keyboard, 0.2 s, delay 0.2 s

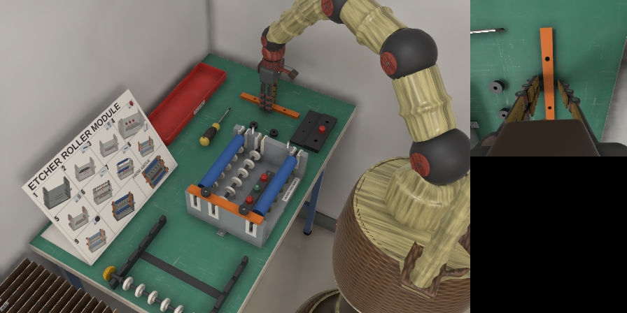R 128 1226 1296, 0 100 0, 49 0 87, 44. Base. Camera 1232, 0 76 65, 100 0 0

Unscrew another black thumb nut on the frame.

> r22 w1
